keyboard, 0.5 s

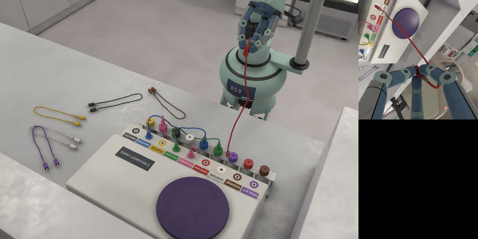R 181 479 757, -42 68 -60, -28 -72 -63, 9, tips 0 -13 146, 12 3 149, -12 3 149. Base. Camera 1027, 1 70 71, 100 -1 0

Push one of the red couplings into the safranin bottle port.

> d14 w59 i1 e2 l1 x9
